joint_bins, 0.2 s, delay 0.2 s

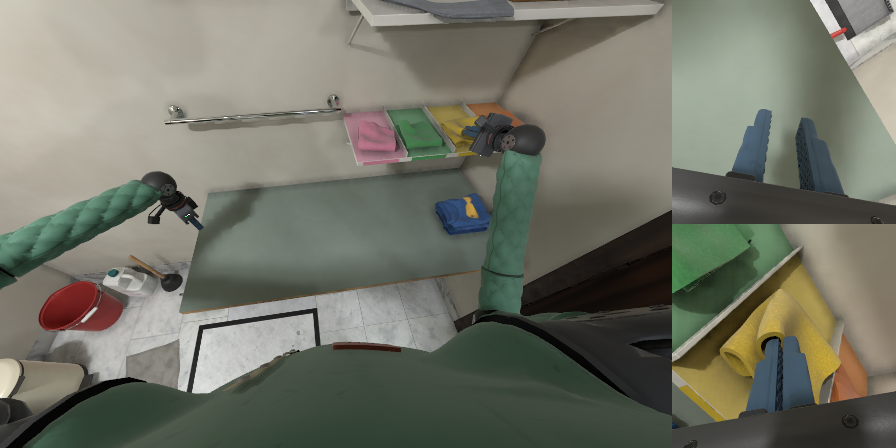R joints 9 24 24 121 35 -70 104, 741 -548 1175, 92 1 -40, 38 -36 85, 2. L joints 48 63 -68 101 71 -76 -14, 700 440 900, 0 -5 -100, 77 64 -3, 22. Torso joints 854. Base. Head -9 54. Camera 133 -9 1603, 57 -9 -82, -15 -99 0

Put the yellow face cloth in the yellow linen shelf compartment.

126 130 126 128 129 130 123 1 128 128 128 128 128 128 128 52 128 128 128 128 128 128
